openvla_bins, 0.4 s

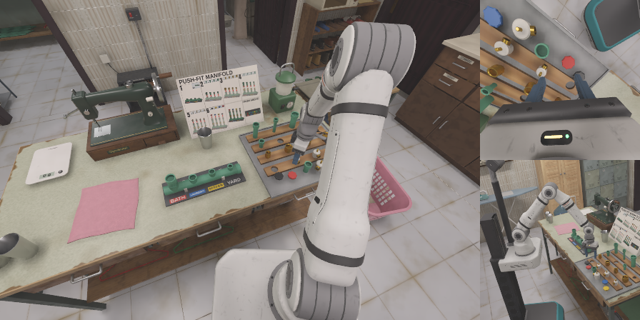R 243 -16 874, 0 62 78, -48 68 -55, 58. Camera 805, 0 -62 -78

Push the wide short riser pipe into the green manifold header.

171 134 148 127 113 110 134
